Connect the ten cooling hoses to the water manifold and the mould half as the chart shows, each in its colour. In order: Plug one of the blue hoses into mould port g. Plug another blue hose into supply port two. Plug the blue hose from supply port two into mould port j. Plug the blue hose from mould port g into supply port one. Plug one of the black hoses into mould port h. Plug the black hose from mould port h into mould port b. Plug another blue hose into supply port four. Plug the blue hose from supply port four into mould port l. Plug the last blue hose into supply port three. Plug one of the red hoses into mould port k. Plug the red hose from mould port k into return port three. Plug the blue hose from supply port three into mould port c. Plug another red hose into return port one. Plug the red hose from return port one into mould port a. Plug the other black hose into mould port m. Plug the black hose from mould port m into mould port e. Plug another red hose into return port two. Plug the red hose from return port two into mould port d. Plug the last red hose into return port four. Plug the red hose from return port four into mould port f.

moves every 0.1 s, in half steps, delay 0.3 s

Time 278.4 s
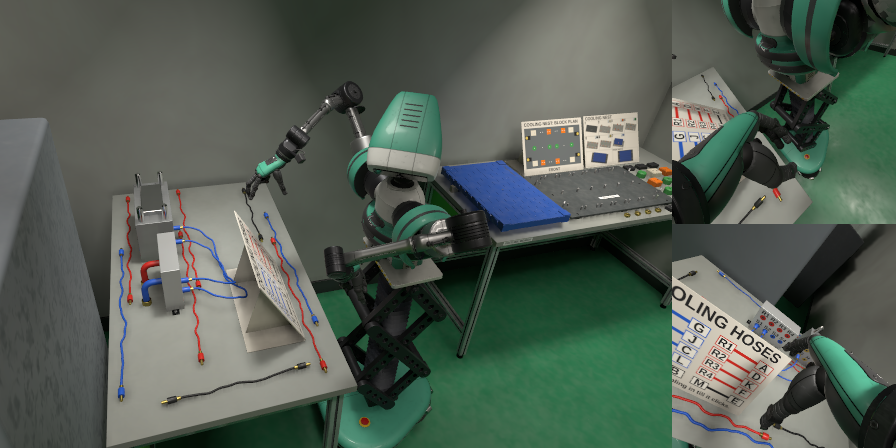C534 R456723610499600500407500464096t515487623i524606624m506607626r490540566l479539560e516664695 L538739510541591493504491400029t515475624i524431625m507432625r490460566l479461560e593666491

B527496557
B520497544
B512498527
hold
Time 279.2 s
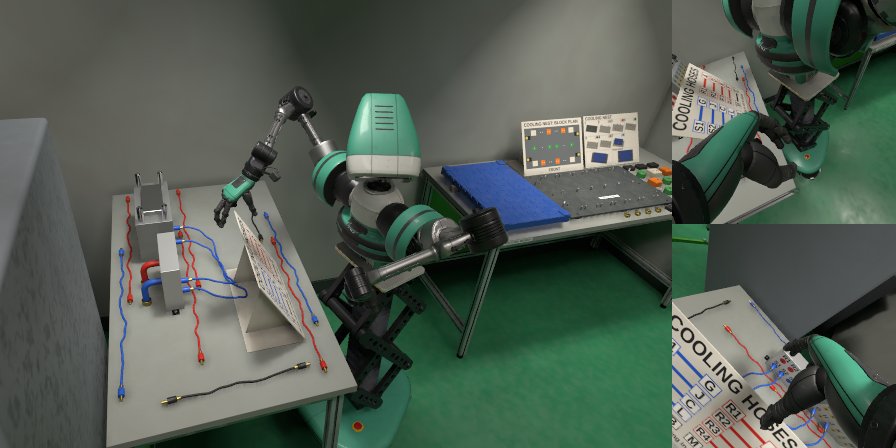C534 R441723578500600500418500443096t515487623i524606624m506607626r490540566l479539560e480664675 L544739500541591503527491404029t515475624i524431625m507432625r490460566l479461560e603666495

hold
hold
hold
hold
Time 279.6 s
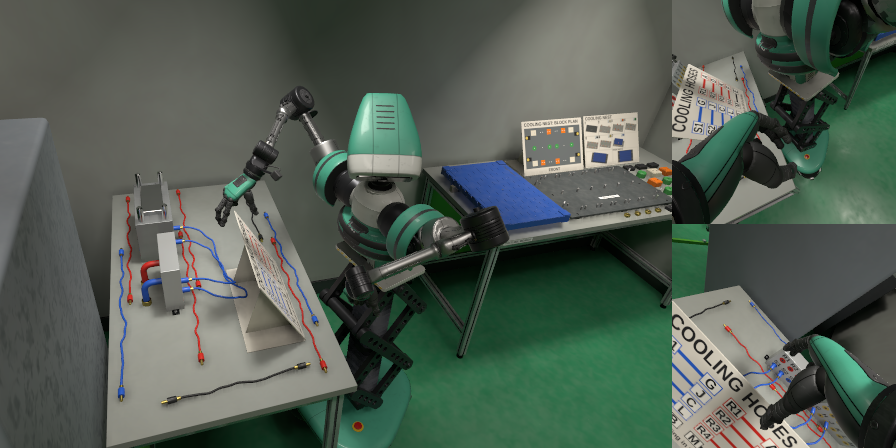C534 R441723578500600500418500443096t515487623i524606624m506607626r490540566l479539560e480664675 L544739500541591503527491404029t515475624i524431625m507432625r490460566l479461560e603666495

E490500
E470500
E440500
E409500
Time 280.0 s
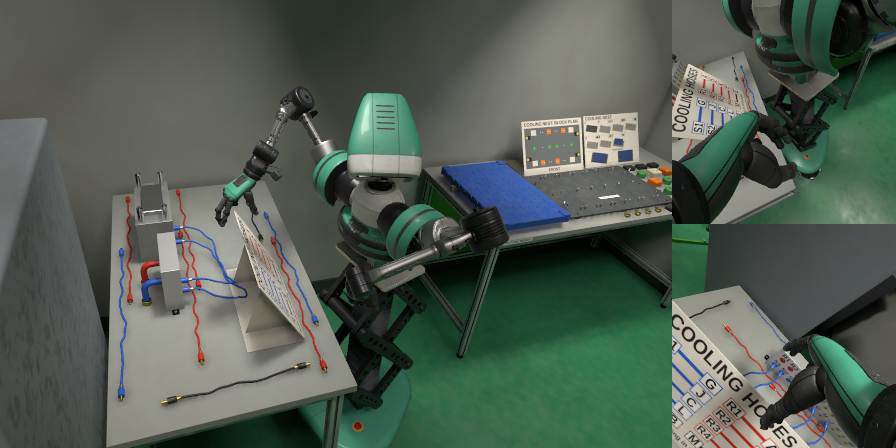C534 R442723578499600500418500443096t515487623i524606624m506607626r490540566l479539560e480664676 L545739500541591503527491404029t515475624i524431625m507432625r490460566l479461560e603666495

E380500
E357500
E340500
E331500
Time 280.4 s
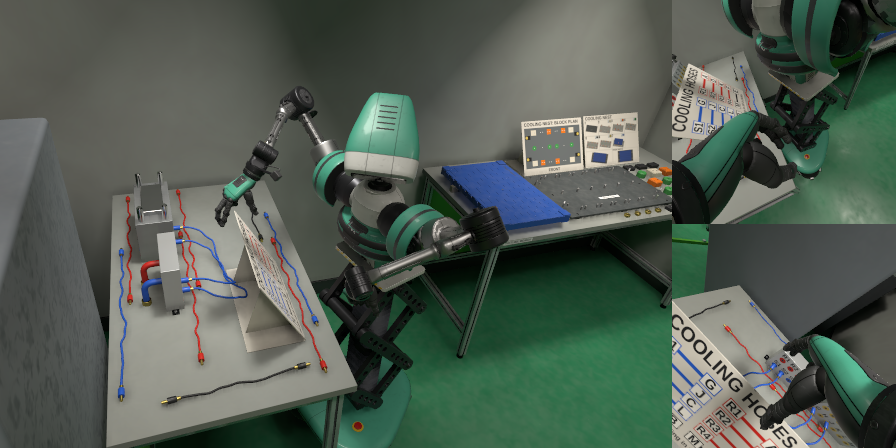C534 R442723578500600500418500443096t515487623i524606624m506607626r490540566l479539560e480664676 L544739500541591503527491404029t515475624i524431625m507432625r490460566l479461560e603666495

E330500
E337500
E353500
E376500
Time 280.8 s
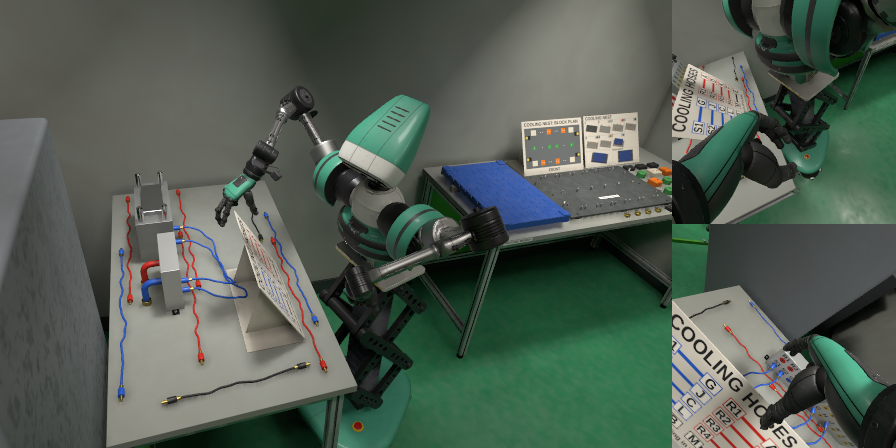C534 R442723578500600500418500443096t515487623i524606624m506607626r490540566l479539560e480664676 L544739500541591503527491404029t515475624i524431625m507432625r490460566l479461560e603666495

E405500
E438500
hold
hold
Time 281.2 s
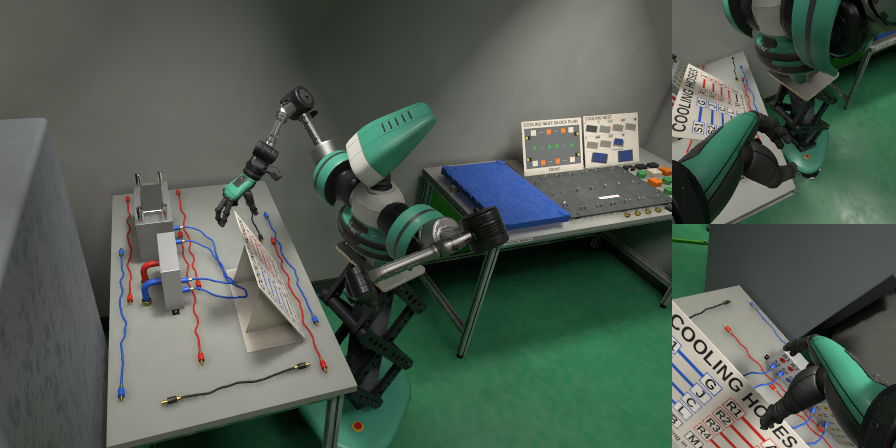C534 R442723578499600500418500443096t515487623i524606624m506607626r490540566l479539560e480664676 L545739500541591503527491404029t515475624i524431625m507432625r490460566l479461560e603666495

hold
hold
hold
hold
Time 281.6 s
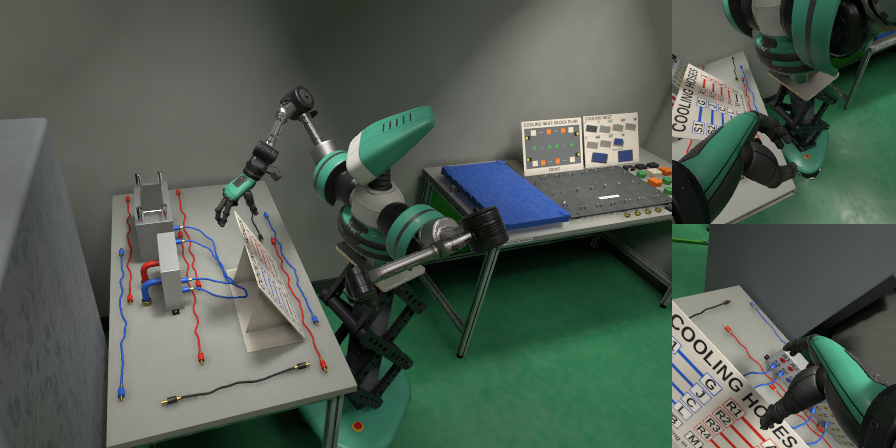C534 R442723578500600500418500443096t515487623i524606624m506607626r490540566l479539560e480664676 L544739500541591503527491404029t515475624i524431625m507432625r490460566l479461560e603666495

hold
R498500500
R492502501498502500500
R478506504496504502500
R463512508492508505500e504498502
R449516512491512507500e508494499
R437518517489514509500e508494499
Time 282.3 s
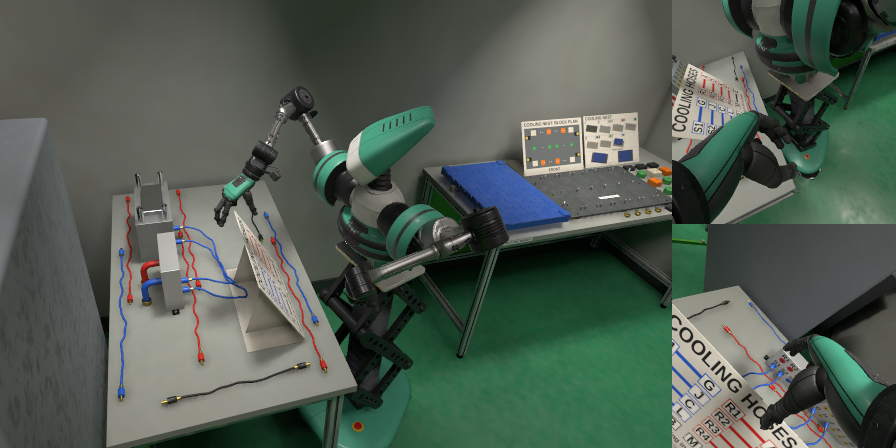C534 R439724579498600498417498445096t515487623i524606624m506607626r490540566l479539560e480665676 L545739500541591503527491404029t515475624i524431625m507432625r490460566l479461560e603666495

R428524524487514511500e506498503
R419528535487514511500e507498505
R417534547487514511500e509498505
R416538559487512511500e511496507
